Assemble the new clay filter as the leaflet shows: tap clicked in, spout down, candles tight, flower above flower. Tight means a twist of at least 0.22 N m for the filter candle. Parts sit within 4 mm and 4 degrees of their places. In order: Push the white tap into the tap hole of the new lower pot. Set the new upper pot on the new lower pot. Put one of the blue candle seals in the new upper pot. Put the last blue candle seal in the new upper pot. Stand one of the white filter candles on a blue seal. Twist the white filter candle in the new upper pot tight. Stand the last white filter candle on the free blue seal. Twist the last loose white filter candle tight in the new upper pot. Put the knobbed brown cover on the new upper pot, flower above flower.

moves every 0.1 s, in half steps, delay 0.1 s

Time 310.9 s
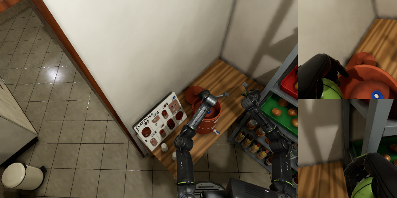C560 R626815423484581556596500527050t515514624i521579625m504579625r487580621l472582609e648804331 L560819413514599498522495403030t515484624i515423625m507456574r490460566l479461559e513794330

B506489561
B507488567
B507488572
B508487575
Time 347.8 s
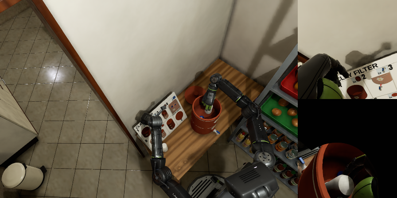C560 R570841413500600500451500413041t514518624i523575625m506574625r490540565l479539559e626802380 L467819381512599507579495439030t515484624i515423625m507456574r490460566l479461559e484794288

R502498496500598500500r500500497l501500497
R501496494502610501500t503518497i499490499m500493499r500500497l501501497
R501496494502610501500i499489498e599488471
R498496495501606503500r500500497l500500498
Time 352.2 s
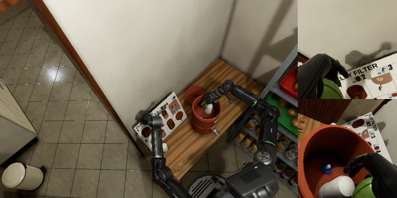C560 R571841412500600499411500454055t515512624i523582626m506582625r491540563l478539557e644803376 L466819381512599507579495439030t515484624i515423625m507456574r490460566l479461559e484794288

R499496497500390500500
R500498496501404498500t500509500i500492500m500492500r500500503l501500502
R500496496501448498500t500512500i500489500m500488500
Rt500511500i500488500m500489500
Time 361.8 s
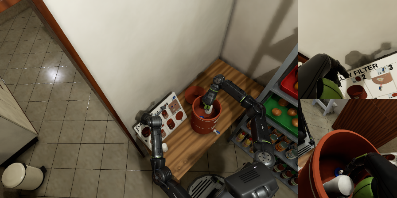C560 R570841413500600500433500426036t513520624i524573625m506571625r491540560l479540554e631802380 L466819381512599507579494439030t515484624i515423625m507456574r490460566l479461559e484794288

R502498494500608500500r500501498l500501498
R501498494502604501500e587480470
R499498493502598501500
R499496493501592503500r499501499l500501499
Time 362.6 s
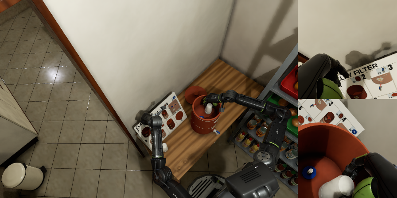C560 R571841413500600500414500551037t512520624i524573625m506572625r490542557l478542551e660797369 L466819381512599507579495439030t515484624i515423625m507456574r490460566l479461559e484794288

R496498494500498500500t501496500i500504500m500504500r500499501
R496498494500484500500t502492500i500508500m500508500r500499502l500500501
R498498495501452498500t503492500m501510500r500498503l501499503
R501498498501426498500t503495500m501507500r499500506
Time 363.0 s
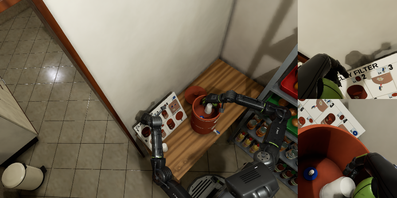C560 R570841412500600500407500536052t513512624i524580625m506579625r491540559l478540553e660798369 L466819380512599507579495439030t515484624i515423625m507456574r490460566l479461559e484794288

R502498501500414500500t502499500m500503500r499500505l501499506
R501496498499406502500
R499496497500398500500r500500502
R497496497500392500500r500500502l500500502e397508537
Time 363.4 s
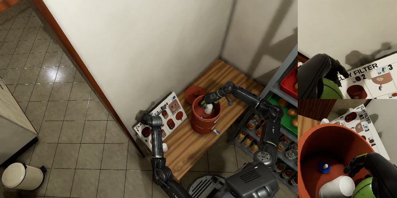C560 R571842412500600500405500467055t515511624i524581625m506582625r490540564l479539558e648802375 L467819381512599507579495439030t515484624i515423625m507456574r490460566l479461559e484794288

R498498495500390500500
R500496496501388498500
R502496496501416498500t500512500i500488500m500489500
R500496496501460498500
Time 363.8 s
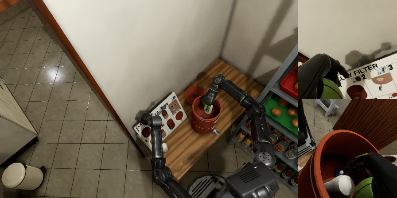C560 R570841412499600499454499411052t515513624i524579625m506580625r490540566l479539559e626801380 L466819381512599507579495439030t515484624i515423625m507456574r490460566l479461559e484794288

R503498497501492498500t500511500m501489500
R504498495501502498500t500503500i500502500m500502500
R502498494501528498500t501509498i499498499m500502499r500501498l500500498
R502500496501572498500t503516496i499495498m500498498r500500497
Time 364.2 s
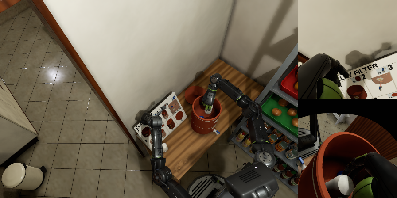C560 R570841413500600499450499413042t513517625i524574625m506574625r490540565l479539559e627801380 L466819381512599507579495439030t515484624i515423625m507456574r490460566l479461559e484794288

R502498496501600498500t503516497l501500497e603506479
R502496494502610501500t503518497i499491499m500493499r500500497
R499496491501608503500t503516497r500500497l501501498
R499496491499602502500i499490499l500500498
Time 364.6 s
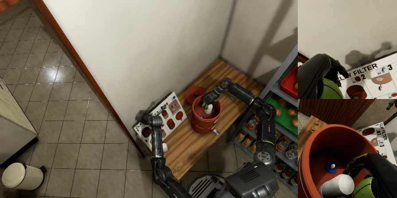C560 R571842413501600500404501473039t512520624i523574625m506573624r490540561l479540556e650801374 L467819381512599507579495439030t515484624i515423625m507456574r490460566l479461559e484794288

R497496492499596502500t505517497r500500497l500500498
R497496492502592501500t506517497l500500498
R497496492502588501500t506516497i499492498
R495496491501562503500t503508499i500496499m500497499
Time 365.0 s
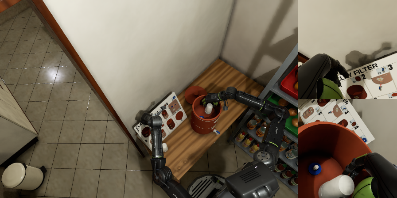C560 R571842413501600500409501541039t511519624i523573625m506573625r490540559l479540553e660798369 L466819381512599507579494439030t515484624i515423625m507456574r490460566l479461559e484794288

R494496493501526503500t499500500i500501500m500501500r500500501l500500501
R494496493499504502500t500498500i500503500m500503500
R494498493500498500500t501496500i500505500m500505500
R496498494500476500500t503494500i500507500m500508500r500500502l500500502
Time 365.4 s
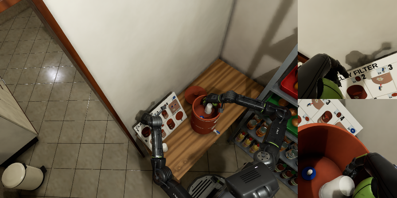C560 R570842412500600500414500551045t509516624i523576625m506575625r490540560l478540554e660797369 L466819380512599507579495439030t515484624i515423625m507456574r490460566l479461559e484794288

R500498496500444500500t505494500l500500503
R501496498500424500500t505496500r500500502e477506512
R501498498500412500500t503499500r500500502
R499496497500404500500r500500502l500500502
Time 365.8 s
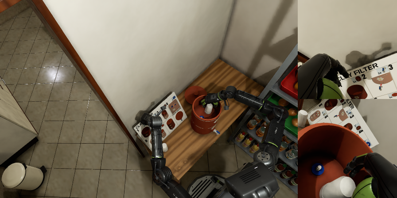C560 R570842412501600500400501501056t515511624i523581625m506582625r490540562l478540557e655799372 L466819380512599507579495439030t515484624i515423625m507456574r490460566l479461559e484794288

R499496497500398500500r500500502
R499496497500392500500r500500502
R500498496500390500500r500500502
R498498495500392500500t500503500i500498500m500498500r500500502l501499501e379488524
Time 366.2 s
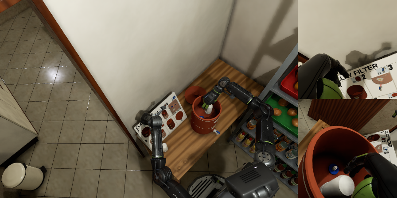C560 R570842413500600500430499429055t515511624i523581625m506582625r490540565l478540559e635802379 L466819381512599507579495439030t515484624i515423625m507456574r490460566l479461559e484794288

R500496496501424498500t500513500i500488500m500489500
hold
Rt500501500i501500500m500500501
R504498495501504498500t500504499i500503500m500503500r500501499l500500499
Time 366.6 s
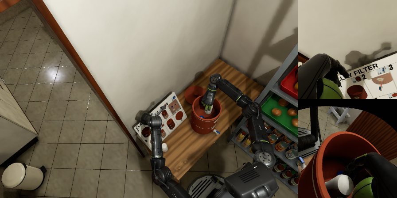C560 R570842413500600499457499410040t515518624i524573625m506573625r490540566l479539560e625800380 L466819381512599507579495439030t515484624i515423625m507456574r490460566l479461559e484794288

R502498494501536498500t501510498i499499499m500500499r500500497l500500498
R500498496500580500500t502516497i499494499m500494498l501500497
R500496496500604500500m500495499r500500497
R501496494502610501500t503518497i500493499m500494499r500500497l501501497e608494472
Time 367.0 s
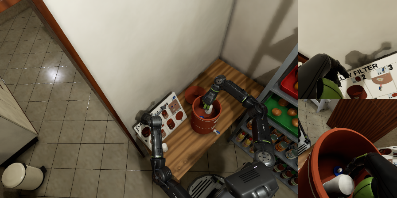C560 R571842413501600500419501441039t513519624i523574625m506573624r490540563l479539557e639802378 L466819381512599507579494439030t515484624i515423625m507456574r490460566l479461559e484794288

R499496493501608503500i500492499r500500497
R497496492501602503500i499492499m500494499r500500497l500500498
R495496491499594502500t505517497r500500497l500500498
R495496491499588502500l500500498
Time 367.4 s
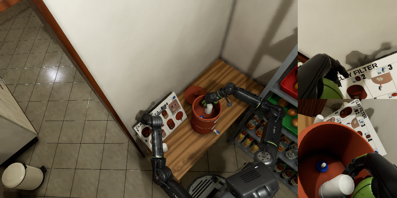C560 R571842413501600500400501504038t511520624i524573625m506572624r491540560l479540554e654799372 L467819380512599507579495439030t515484624i515423625m507456574r490460566l479461559e484794288

R494496493501582503500t505516497i499494499m500495499
R494496493501556503500t502507499i500497499m500498499
R494496493501522503500t500499500i500501500m500501500r500500501l500500501
Rt500498500i500503500m500503500
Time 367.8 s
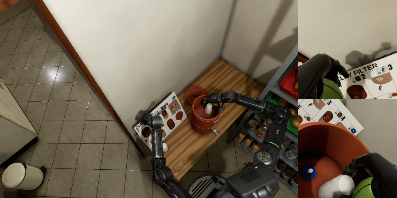C560 R571842413500600500414500551039t510518624i523573625m506573624r491540558l479540553e661797369 L467819380512599507579495439030t515484624i515423625m507456574r490460566l479461559e484794288

R494496493500496500500t501496500i500505500m500505500
R496496494500472500500t503494500i500508500m500508500r500500502l500500502
R499498497500442500500t505495500r500500503l500499504
R501498498500424500500t506496501m500504501r499500503
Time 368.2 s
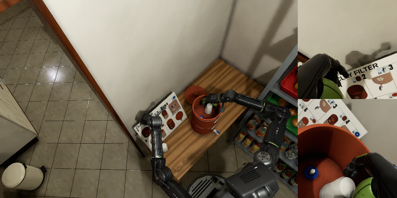C560 R570842412500600500405500531053t512512624i523580625m506580624r491540561l479539555e659798370 L466819380512599507579495440030t515484624i515423625m507456574r490460566l479461559e484794288

R501498498500412500500t503499501r499501503l500500504
R501498498500402500500t501501500r500501503l500500502e436518527
R499496497500398500500r500500502
R499496497500392500500r500500502
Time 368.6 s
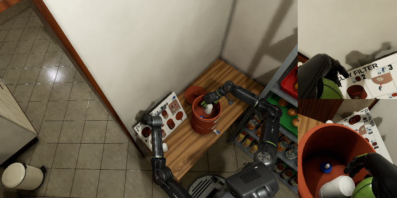C560 R571842413500600499408500462055t515512624i523581625m506581625r490540565l478539559e646801376 L467819381512599507579495439030t515484624i515423625m507456574r490460566l479461559e484794288

R500498496500390500500
R498496495500392500500t500504500i500497500m500496500l501500501e379486522
R500496496501428498500t500505501i500495501m501494500
R502494496t500507500i500497500m500497499l501500500
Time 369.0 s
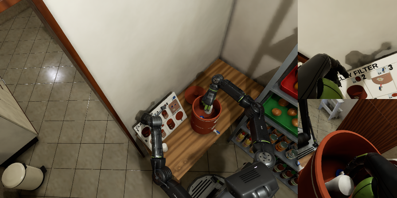C560 R570842412499600499453498412051t515513624i523580625m506580625r490540566l479539559e628801380 L466819381512599507579495439030t515484624i515423625m507456574r490460566l479461559e484794288

Rt500507500i500495500m500495500
Rt500499500i500495500m500495500
hold
R497498497500502500500t501500500i501500500m501500500
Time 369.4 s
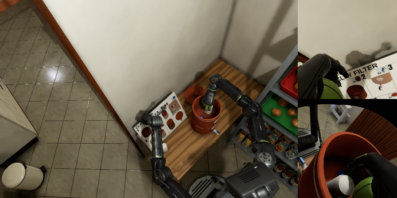C560 R571842412500600499457499410043t515516625i523574626m506574626r490540566l479539559e625800381 L467819380512599507579495439030t515484624i515423625m507456574r490460566l479461559e484794288

R499498497t501508499i500498499m500497499r500500499
Rt501515498i499495499m500495498r500500497l500500498
Rt501519497i499492499m499492498l500500497
Rt501517497i499492499r500500497
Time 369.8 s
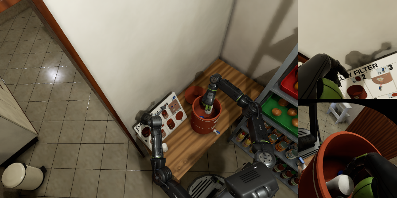C560 R570842413500600499456499410040t515519624i524574625m506573625r490540564l479539558e625800381 L466819381512599507579495439030t515484624i515423625m507456574r490460566l479461559e484794288

R500496496502518501500t501515497i499491498m500492498r500500497l501501497
R500498496503560499500t501511498i499493499m500494499r500500497
R500498496501594498500r500500497l501501498
R502498496500608500500t501513498r500500497l500500498
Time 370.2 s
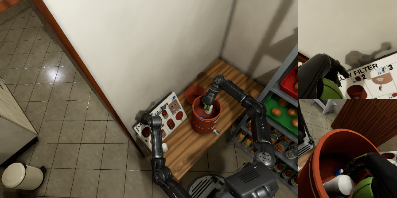C560 R570842413501600500425501434039t515518624i524573625m506572625r490540560l479540555e637802378 L466819380512599507579495439030t515484624i515423625m507456574r490460566l479461559e484794288

R500498496501608503500t501516497i499493499m500494498l500500498
R501496494501604503500t502518497i499492499r500501497l500500498e590480467
R499498493501598503500m500493498l500501498
R498498495502590501500t504518496
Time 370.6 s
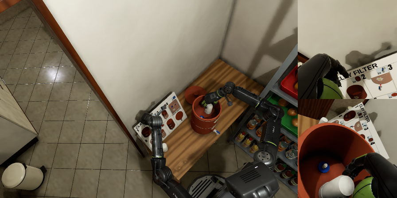C560 R571842413500600500400500498038t513519624i524573625m506572625r490540558l479540552e653800373 L467819381512599507579495439030t515484624i515423625m507456574r490460566l479461559e484794288

R498498495500584500500r499501499
R496496494499568502500t503511498i499495499m500496499r500501500
R496496494502536501500t500502500i500499500m500499500r500500501
R496498494500508500500t500498500i500502500m500502500r500499500
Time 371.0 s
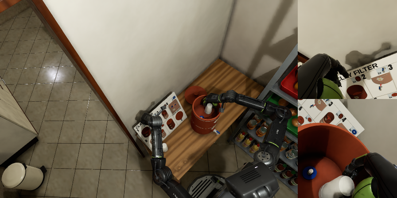C560 R571842413499600500414499552039t512518624i523573625m506572625r490541557l479541551e661797369 L467819381512599507579495439030t515484624i515423625m507456574r490460566l479461559e484794288

R496498494500498500500t501497500i500504500m500504500
R498498495501484498500t502493500i500509500m500509500r500500501l500499501
R500498496501452498500t503494500m500509500r500500504
R501498498500428500500t503496500l500499505
